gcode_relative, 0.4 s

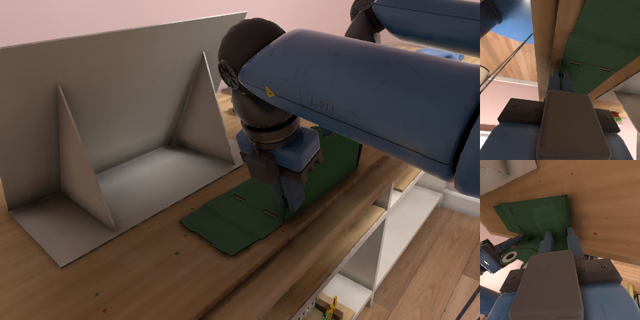R 367 -238 71, 18 45 -87, -33 -81 -49, 29. L 385 -31 49, -10 -32 -94, 95 -32 1, 7. Base. Camera 277 388 333, 36 -81 -46, -92 -38 -4

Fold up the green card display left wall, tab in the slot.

T1 G91 G1 X1.1 Y1.1 Z-11.6 A-8.3 B3.5 C-0.3 S28.8
T2 G91 G1 X0.0 Y0.0 Z0.0 A0.0 B0.0 C0.0 S0.4
